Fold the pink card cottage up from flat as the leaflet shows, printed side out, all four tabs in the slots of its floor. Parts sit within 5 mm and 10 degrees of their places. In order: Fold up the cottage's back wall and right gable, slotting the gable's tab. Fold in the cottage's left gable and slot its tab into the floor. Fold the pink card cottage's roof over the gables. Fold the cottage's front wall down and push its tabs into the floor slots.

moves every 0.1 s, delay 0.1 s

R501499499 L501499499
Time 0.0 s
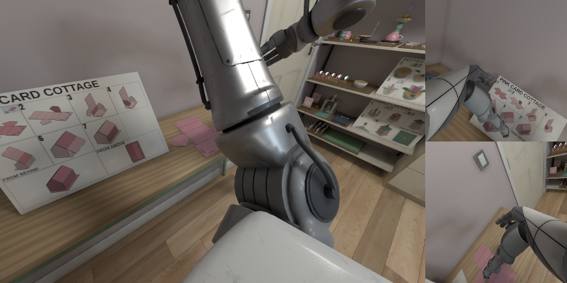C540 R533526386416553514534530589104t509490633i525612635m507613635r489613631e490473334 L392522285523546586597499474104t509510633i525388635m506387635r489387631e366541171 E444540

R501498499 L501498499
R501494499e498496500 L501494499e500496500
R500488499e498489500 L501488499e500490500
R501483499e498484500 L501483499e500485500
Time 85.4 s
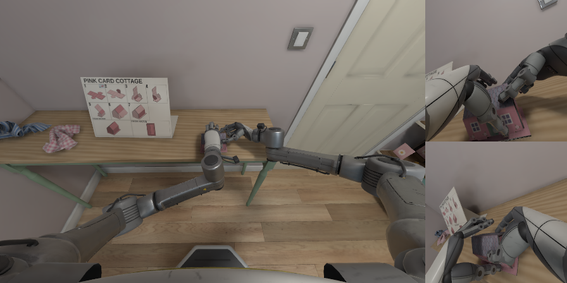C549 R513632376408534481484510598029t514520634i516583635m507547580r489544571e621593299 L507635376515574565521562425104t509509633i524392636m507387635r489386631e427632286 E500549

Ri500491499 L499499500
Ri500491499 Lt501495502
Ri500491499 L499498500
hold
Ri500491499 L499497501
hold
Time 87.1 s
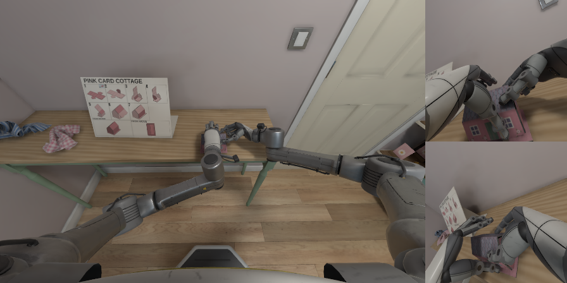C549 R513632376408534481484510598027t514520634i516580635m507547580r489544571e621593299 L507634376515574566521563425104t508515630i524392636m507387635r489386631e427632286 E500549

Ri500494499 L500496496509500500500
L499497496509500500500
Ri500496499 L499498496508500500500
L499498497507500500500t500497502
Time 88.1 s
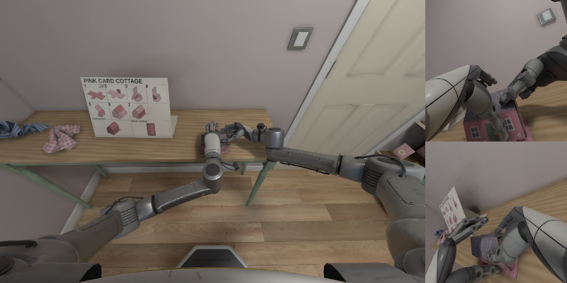C549 R512632375408534481484510598027t514520634i516579635m507547580r489544571e621593299 L507632374515562577521574437104t508518629i524392636m507387635r489386631e426633284 E500549

R499500499497500500500 L499501493
R499499499496500499500 L499501493e498500499
R499499499496500499500i499500500 L499501494e498499500
L499502496t500499500
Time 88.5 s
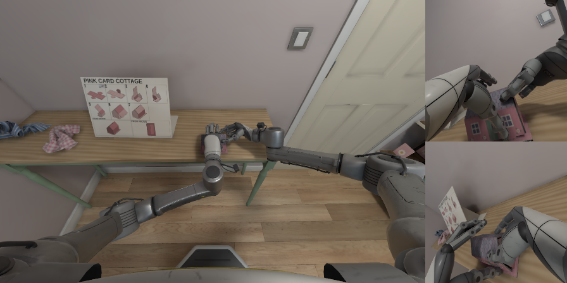C549 R512632375408534480484513598027t514520634i517580635m507547580r489544571e622591300 L507633372515561578521575437104t508515631i524391636m507387635r489386631e425633283 E500549

Ri499500500
hold
Ri499501500
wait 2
Rt500501500 L499499501
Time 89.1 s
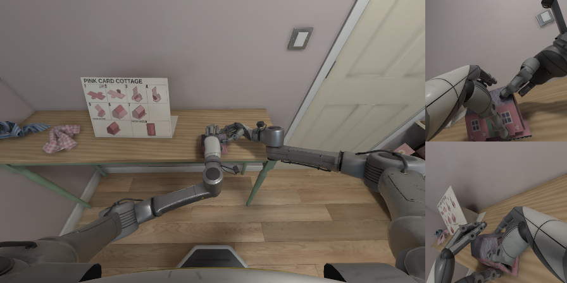C549 R512632375408533479484515597028t514520634i516581635m507547580r489544571e622590301 L507634371515561578521575437104t508514630i524391636m507387635r489386631e425634282 E500549

L499499504
L499499504
Ri499500500 L499499503
hold
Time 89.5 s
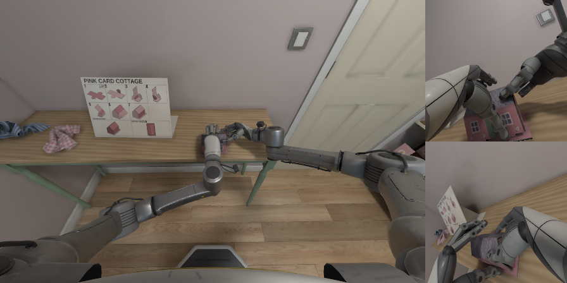C549 R512632375408533479484515597027t514520634i516581635m507547580r489544571e622590301 L507634373515561577521575437104t508516630i524391636m507387635r489386631e425633283 E500549

hold
hold
L499498501
L499498502
L500498502
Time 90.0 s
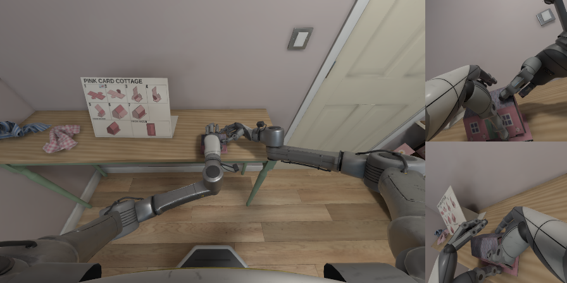C549 R512632375408533479484515597027t514520634i516581635m507547580r489544571e622590301 L507634374515561578521575437104t508516630i524391636m507387635r489386631e425633283 E500549

L500498502
L499498501
hold
Ri500499500
hold
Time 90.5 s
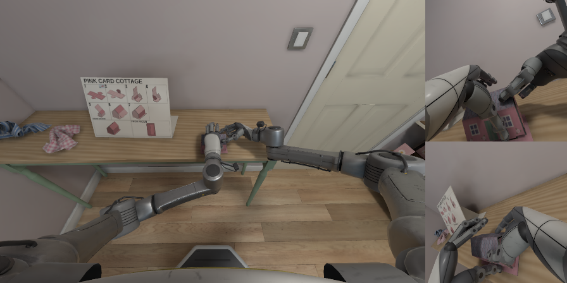C549 R513632375408534479484515598028t514520634i516582635m507547580r489544571e622590301 L507633374515561577521575437104t508517629i524391636m507387635r489386631e425633284 E500549

hold
R499500498502500500500
R499500498504500500500 L499500500
R499500498504500500500
R499501498504500500500i500498500 L499500499
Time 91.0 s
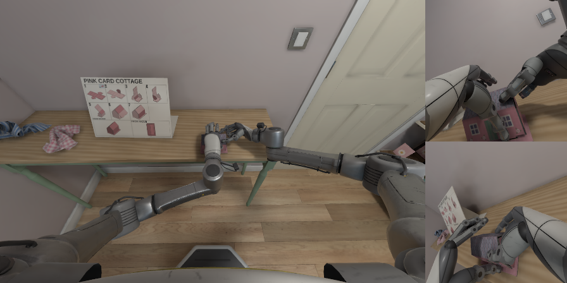C549 R513632375408534481484512598028t514521634i516582635m507547580r489544571e622591300 L507633374515561577521575437104t508517629i524391636m507387635r489386631e425633284 E500549

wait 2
Ri500497500
hold
Rt500499500
L499499500
R498500499501500500500i499497500
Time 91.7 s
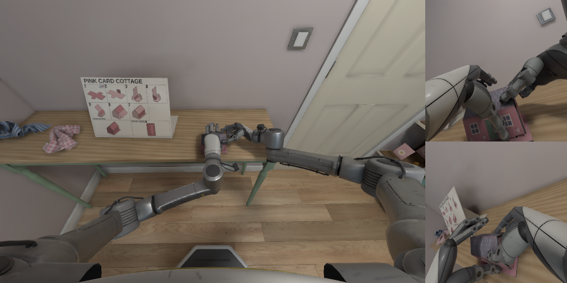C549 R513632375408535482484509598028t514520634i517582636m507547580r489544571e621594298 L507634374515561577521575437104t508516630i524391636m507387635r489386631e425633284 E500549

R498500499502500500500i499496500 L499500501
R499500498
R499500498501499500500t500501501
hold
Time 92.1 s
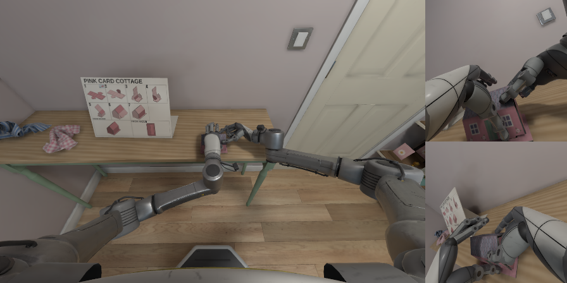C549 R513632375408535483484507598029t513519634i516582636m507547580r489544571e621595298 L507634375515562577521574437104t508517629i524391636m507387635r489386631e425633284 E500549

Ri500496499
Rt500501500
hold
L499499501
Rt500501499
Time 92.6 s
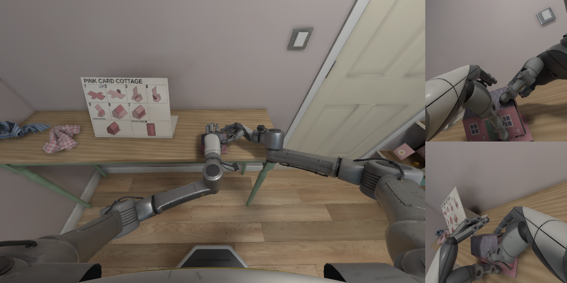C549 R513632375408535482483506598028t513520635i516582635m507547580r489544571e621595298 L507634375515562577521574437104t508517629i524391636m507387635r489386631e425633284 E500549

Ri500495499 L499499501
hold
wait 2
L499498501
L499498502
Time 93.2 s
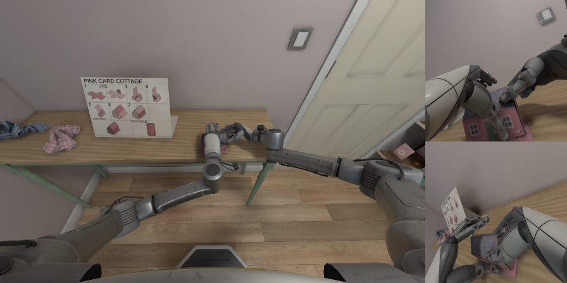C549 R512632375408535482483506598028t514520634i516582635m507547580r489544571e621595297 L507634375515562577521574436104t508518629i524391636m507387635r489386631e425633284 E500549

Rt500502500
Ri500494500 L499499501
hold
Ri501493500
hold
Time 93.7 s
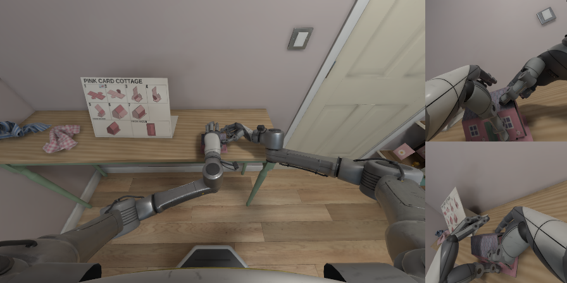C549 R513632375408535482483506598028t514521634i516583636m507547580r489544571e621595297 L507633375515562577521574436104t508519628i524390636m507387635r489386631e426633284 E500549

R499501498499500499500
R499501498497500499500i500493499
R499501498t500500501i500492499 L499499501
R498502497498500500500t500500501
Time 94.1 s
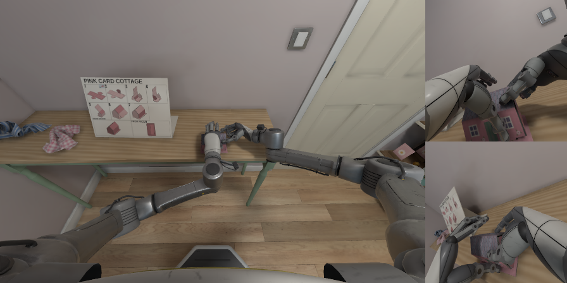C549 R513633376408535482484509598027t514521634i517582636m507547580r489544571e621594298 L507633376515562577521574436104t508519628i524390636m507387635r489386631e426633284 E500549

R498502497500500500500t500500499i499492499 L499500501
Rt500500499 L499500502
R499502497501499500500
R499503497502499500500 L499500501
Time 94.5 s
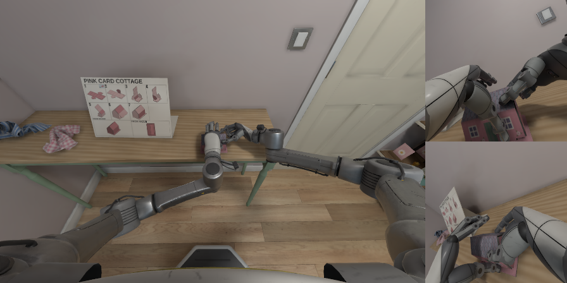C549 R513633376408535482484508598028t514520634i517582636m507547580r489544571e621594298 L507633376515562577521574436104t508520628i524390636m507387635r489386631e426633285 E500549

R499503497502500500500 L499500501
R499503497501500499500i499491498
hold
hold
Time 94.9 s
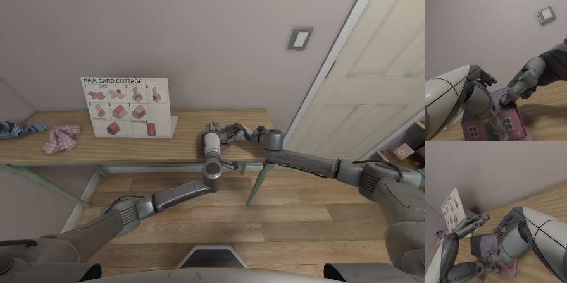C549 R513633376408535483484504599028t514520634i517582635m507547580r489544571e621596297 L507634376515562577521574436104t508520628i524390636m507387635r489386631e426633285 E500549

hold
R499504497504501501500
R500506498508502502500t500500501i499490499 L499499500
R500508499508502502500 L499499499
R500510500506501501500 L499500499
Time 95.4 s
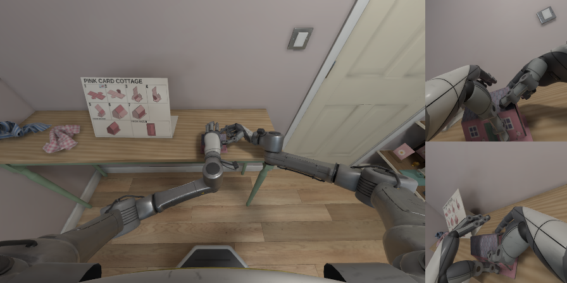C549 R513633376407534487485498599029t513519634i516582635m507547580r489544571e620602294 L507634376515562577521574436104t508519628i524390636m507387635r489386631e426633285 E500549

R500511500 L499501499
Rt501504500
L499500500
Rt501504500
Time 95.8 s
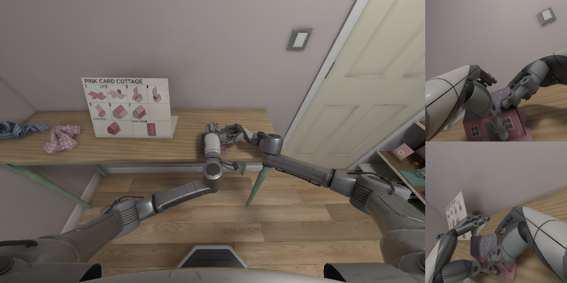C549 R513634377406533488485493599030t513518635i516581635m507547580r489544571e618606292 L507634376515561578521575437104t508517629i524390636m507387635r489386631e426633285 E500549

Rt501505499
hold
Rt501506499
hold
R500506500t500502500i500497499 L500500498
R500502500t500497500i500501500 L500499493
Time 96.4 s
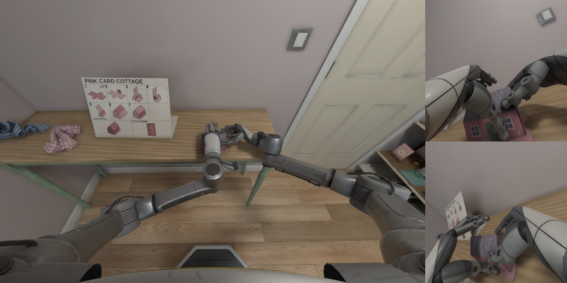C549 R512634376406533489486493599030t513518634i516581635m507547580r489544571e618606292 L507634376515561578521575437104t508516629i524390635m507387635r489386631e426633285 E500549

R501493500t499496500i500503500 L499496487e496502496
R503482499502500500500t499495500i499505500 L498491481t500497502e495502495
R508472494i500506500 L494486476t500496502e493503491
R517468484i501505500 L488483471t500497502e487504486
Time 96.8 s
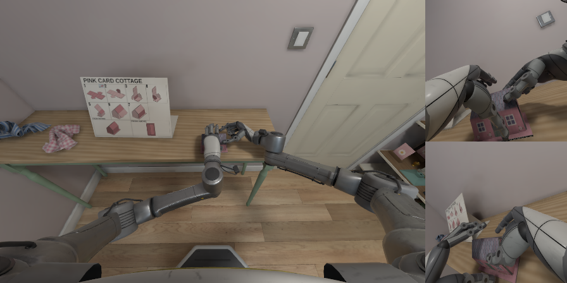C549 R514629375406534489486493599036t512513634i515585635m507547580r489544571e620603291 L506631369515561578521575437104t509512632i525390635m507387635r489386631e424634282 E500549

R524470478 L481483469e482503484
R528474475i500502500 L478484469e479502483
R525480477 L477485470e480502483
R519485482 L477486471e480501483
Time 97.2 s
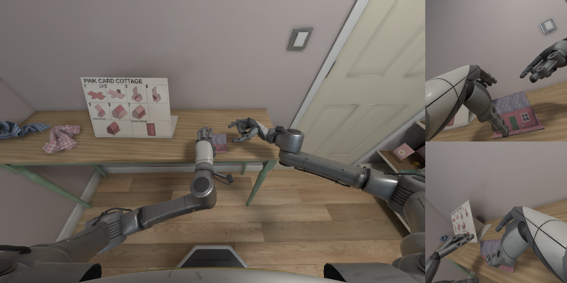C549 R525617367407534490486492599040t512512634i516590635m507547580r489544571e632594285 L499624356515561577521575437104t509510633i525390635m507387635r489386631e417635275 E500549

R511491488 L479487474e482500485
R504495495 L484490480
L490494487
L495497495
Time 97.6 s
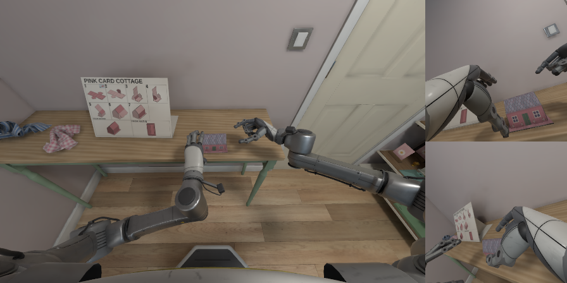C549 R529613363407534489486492599040t512512634i516590635m507547580r489544571e638590279 L491619346515561577521575437104t509510633i525390635m507387635r489386631e409636268 E500549

hold
hold
hold
hold
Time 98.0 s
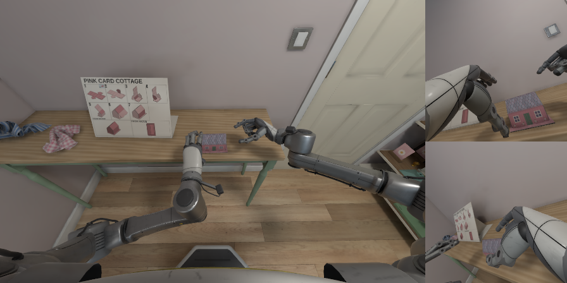C549 R529613363406534489486492599040t512512634i516590635m507547580r489544571e638590279 L490619345515561578521575437104t509510633i525390635m507387635r489386631e408636267 E500549

hold
hold
hold
hold
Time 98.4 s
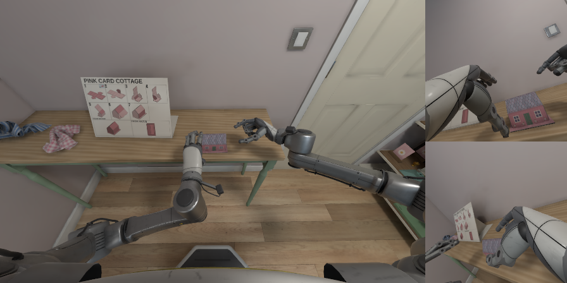C549 R529614363406534489486492599040t512512634i516590635m507547580r489544571e638590279 L490619345515561578521575437104t509510633i525390635m507387635r489386631e408636267 E500549

hold
hold
hold
hold
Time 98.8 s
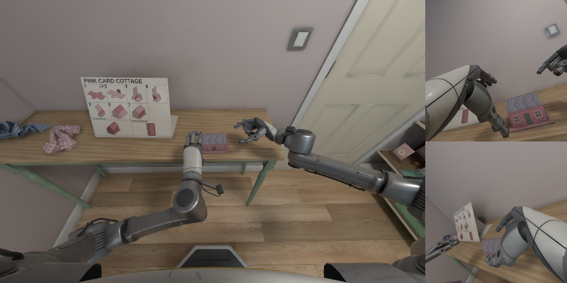C549 R529614363406534489486492599040t512512634i516590635m507547580r489544571e638590279 L490619345515561578521575437104t509510633i525390635m507387635r489386631e408636267 E500549

done
